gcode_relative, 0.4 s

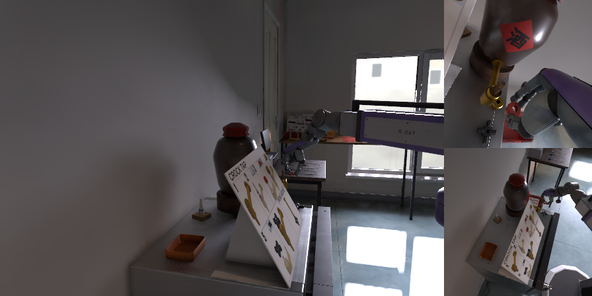R 453 -489 1025, 1 0 -100, 85 -53 1, 19, tips 16 31 122, 24 64 123, 6 64 123, -8 29 65, -17 31 57. Base. Camera 594 729 1324, 10 -98 -16, -99 -10 -2

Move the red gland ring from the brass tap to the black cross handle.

G91 G1 X-11.2 Y-1.3 Z-49.2 A0.4 B-0.1 C-15.1 S3.7
M100 (ring) -0.9 0.2 -1.2
